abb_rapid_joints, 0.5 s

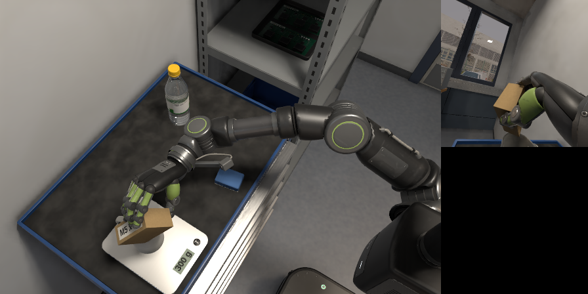R joints 121 -2 36 56 67 -57 -81, 537 223 207, -25 78 -58, 39 63 67, 63, tips 16 8 113, 25 88 113, 6 86 114, -12 86 111, -28 85 97. Torso joints 780. Camera 286 380 912, 27 -46 -85, -84 -54 2
MoveAbsJ [121.2,-1.7,36.1,55.9,66.5,-56.7,-80.8], vmax, fine, tool0;
g_MoveTo 62.7;
Set_thumb [15.9,8.0,113.3];
Set_index [24.5,87.9,112.6];
Set_middle [6.2,85.8,114.2];
Set_ring [-11.6,85.9,111.4];
Set_little [-28.0,84.7,96.6];
Set_torso [779.6];

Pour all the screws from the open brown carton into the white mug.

MoveAbsJ [113.1,-0.3,38.5,50.7,70.1,-60.8,-76.2], vmax, fine, tool0;
g_MoveTo 52.1;
Set_thumb [16.8,22.6,113.2];
Set_index [24.3,88.9,113.3];
Set_middle [6.6,80.8,114.3];
Set_ring [-11.6,83.6,111.4];
Set_little [-28.7,85.6,96.3];
